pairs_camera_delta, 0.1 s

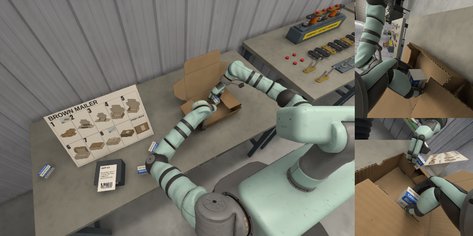R 220 -109 1041, 2 55 83, -89 40 -24, 28, tips 10 18 104, 17 58 106, 3 59 106. L 157 -31 962, -20 15 97, -89 39 -24, 27, tips 10 -18 104, 19 -57 105, 4 -58 105. Base. Camera 896, -2 -56 -83

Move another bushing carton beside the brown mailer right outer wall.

R: position x=+3 y=-25 z=-39 rotation rx=-0.1 ry=+0.0 rz=-0.1 grip=-15 thumb thumb_x=+3 thumb_y=+27 thumb_z=-9 index index_x=+0 index_y=-18 index_z=-6 middle middle_x=+1 middle_y=-10 middle_z=-4 | L: position x=-6 y=-12 z=-28 grip=-15 thumb thumb_x=+5 thumb_y=-28 thumb_z=-9 index index_x=-2 index_y=+16 index_z=-5 middle middle_x=-1 middle_y=+10 middle_z=-3 | base forward=+0 left=+0 turn_left=+0.0
